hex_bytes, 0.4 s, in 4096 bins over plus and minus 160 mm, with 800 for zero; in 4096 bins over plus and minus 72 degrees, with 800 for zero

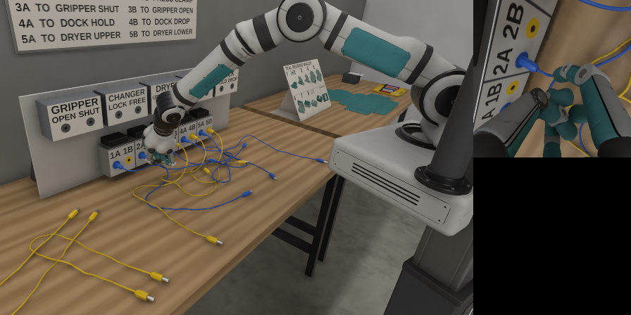R -229 510 983, -30 85 44, 26 52 -81, 32, tips 0 29 98, 15 -5 147, 16 22 108, -9 13 146, 14 5 119. Base. Camera 593, 4 45 89, 100 -9 0

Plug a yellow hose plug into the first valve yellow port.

97199B56B800800800CD7800800800800800800800800800800800800800800800800800800
